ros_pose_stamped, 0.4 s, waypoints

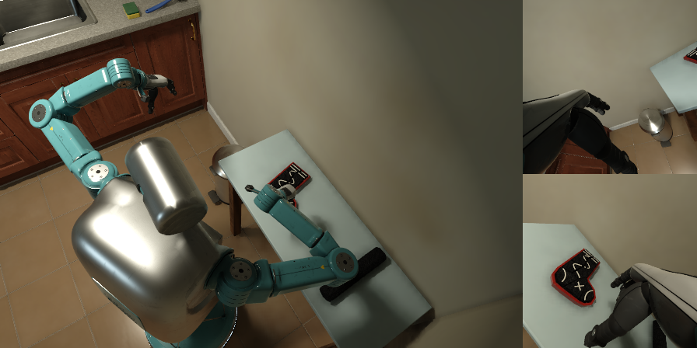R 435 -173 952, 0 0 -100, 98 -22 0, 62, tips 15 -6 124, 15 100 125, 6 43 74. L 431 368 1130, 0 0 -100, -100 0 0, 96, tips 15 12 123, 21 -106 124, 4 -106 125. Base. Camera -90 -367 2055, 45 25 -86, 58 -82 6
right_pose: {position: {x: 0.4354, y: -0.1726, z: 0.9521}, orientation: {x: 0.781, y: 0.624, z: 0.000, w: 0.002}}
right_gripper: {position: 0.0625}
right_thumb: {thumb_x: 0.0152, thumb_y: -0.0059, thumb_z: 0.1241}
right_index: {index_x: 0.0148, index_y: 0.0998, index_z: 0.1255}
right_middle: {middle_x: 0.0062, middle_y: 0.0433, middle_z: 0.0743}
left_pose: {position: {x: 0.4309, y: 0.3683, z: 1.1299}, orientation: {x: -0.707, y: 0.707, z: 0.000, w: 0.000}}
left_gripper: {position: 0.0960}
left_thumb: {thumb_x: 0.0152, thumb_y: 0.0120, thumb_z: 0.1231}
left_index: {index_x: 0.0212, index_y: -0.1057, index_z: 0.1242}
left_middle: {middle_x: 0.0041, middle_y: -0.1062, middle_z: 0.1253}
base: {forward: 0.0000, left: 0.0000, turn_left: 0.000}

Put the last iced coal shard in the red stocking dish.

finished: true
